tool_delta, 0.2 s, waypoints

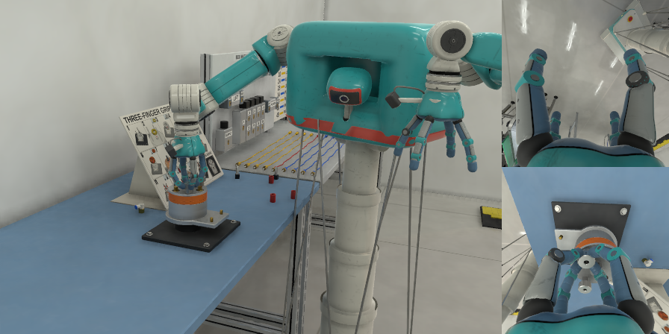R -142 391 1254, 4 100 2, -44 0 90, 17, tips 0 -13 123, 15 0 122, 0 17 123, -15 0 122. L 348 231 949, 0 100 0, -71 0 71, 126, tips 0 73 123, 73 0 123, 0 -73 123, -73 0 123. Base. Camera 536, 1 26 96, 100 -3 0

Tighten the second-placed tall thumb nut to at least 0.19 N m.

R502501499500500507485t500525483i467500475m501467477r531500477 L500500500 B500500500
